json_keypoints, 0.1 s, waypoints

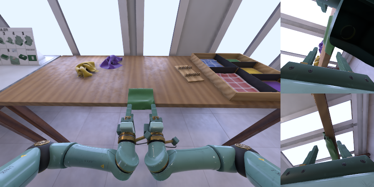R 544 -60 2, 100 0 -4, -4 5 -100, 62. L 544 49 2, 100 -1 -3, -3 -5 -100, 62. Base. Head 0 42. Camera 255 0 383, 74 0 -67, 0 -100 0
{"right": {"points": [423.7, -59.9, 6.6, 545.1, -62.2, 43.4, 542.2, -57.9, -38.8]}, "left": {"points": [424.1, 49.6, 6.0, 542.6, 46.6, -39.0, 545.4, 50.8, 42.8]}, "base": [0.0, 0.0, 0.000], "head": [0.000, 0.732]}

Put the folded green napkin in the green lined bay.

{"right": {"points": [445.7, -59.8, 7.1, 567.4, -62.0, 42.7, 563.7, -57.8, -39.4]}, "left": {"points": [446.4, 49.7, 7.4, 564.3, 46.5, -39.2, 568.2, 50.7, 42.6]}, "base": [-0.7, -0.1, 0.000], "head": [0.002, 0.733]}
